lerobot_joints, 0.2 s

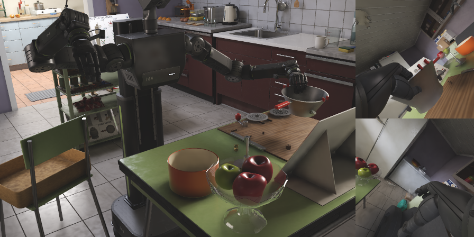R joints 141 80 -112 98 79 -71 28, 522 -459 406, 25 -5 -97, 95 -17 26, 81, tips 13 -10 103, 18 89 104, 3 89 105, -11 90 102, -24 88 86. L joints -2 54 25 81 125 -64 -73, 493 467 165, 55 -44 -71, -55 44 -71, 0, tips 15 -35 104, 18 -45 105, 5 -42 105, -10 -44 102, -23 -51 91. Torso joints 656. Camera 1502 -818 671, -78 51 -37, 56 83 -4
{"right_j1.pos": 141.4, "right_j2.pos": 79.6, "right_j3.pos": -112.0, "right_j4.pos": 97.8, "right_j5.pos": 78.9, "right_j6.pos": -70.8, "right_j7.pos": 27.8, "right_grip.pos": 100, "right_thumb_x.pos": 12.6, "right_thumb_y.pos": -10.3, "right_thumb_z.pos": 103.3, "right_index_x.pos": 17.7, "right_index_y.pos": 89.0, "right_index_z.pos": 104.3, "right_middle_x.pos": 3.3, "right_middle_y.pos": 89.5, "right_middle_z.pos": 105.3, "right_ring_x.pos": -10.5, "right_ring_y.pos": 89.9, "right_ring_z.pos": 102.2, "right_little_x.pos": -23.7, "right_little_y.pos": 87.8, "right_little_z.pos": 85.8, "left_j1.pos": -2.2, "left_j2.pos": 53.6, "left_j3.pos": 24.8, "left_j4.pos": 80.6, "left_j5.pos": 124.5, "left_j6.pos": -63.8, "left_j7.pos": -72.9, "left_grip.pos": 0, "left_thumb_x.pos": 14.9, "left_thumb_y.pos": -34.9, "left_thumb_z.pos": 103.5, "left_index_x.pos": 18.2, "left_index_y.pos": -45.2, "left_index_z.pos": 105.4, "left_middle_x.pos": 4.8, "left_middle_y.pos": -41.5, "left_middle_z.pos": 104.9, "left_ring_x.pos": -9.8, "left_ring_y.pos": -44.3, "left_ring_z.pos": 101.8, "left_little_x.pos": -22.6, "left_little_y.pos": -50.7, "left_little_z.pos": 91.0, "t1.pos": 655.8}

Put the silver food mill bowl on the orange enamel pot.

{"right_j1.pos": 141.5, "right_j2.pos": 79.5, "right_j3.pos": -111.9, "right_j4.pos": 97.6, "right_j5.pos": 79.0, "right_j6.pos": -70.9, "right_j7.pos": 27.7, "right_grip.pos": 100, "right_thumb_x.pos": 12.5, "right_thumb_y.pos": -10.3, "right_thumb_z.pos": 103.3, "right_index_x.pos": 17.8, "right_index_y.pos": 89.0, "right_index_z.pos": 104.3, "right_middle_x.pos": 3.3, "right_middle_y.pos": 89.5, "right_middle_z.pos": 105.3, "right_ring_x.pos": -10.6, "right_ring_y.pos": 89.9, "right_ring_z.pos": 102.2, "right_little_x.pos": -23.7, "right_little_y.pos": 87.8, "right_little_z.pos": 85.8, "left_j1.pos": -1.2, "left_j2.pos": 52.5, "left_j3.pos": 20.0, "left_j4.pos": 90.7, "left_j5.pos": 123.7, "left_j6.pos": -58.9, "left_j7.pos": -68.0, "left_grip.pos": 0, "left_thumb_x.pos": 17.0, "left_thumb_y.pos": -68.9, "left_thumb_z.pos": 81.5, "left_index_x.pos": 16.2, "left_index_y.pos": -23.7, "left_index_z.pos": 93.6, "left_middle_x.pos": 4.1, "left_middle_y.pos": -31.1, "left_middle_z.pos": 98.6, "left_ring_x.pos": -9.9, "left_ring_y.pos": -39.5, "left_ring_z.pos": 99.6, "left_little_x.pos": -22.5, "left_little_y.pos": -51.1, "left_little_z.pos": 91.8, "t1.pos": 654.4}
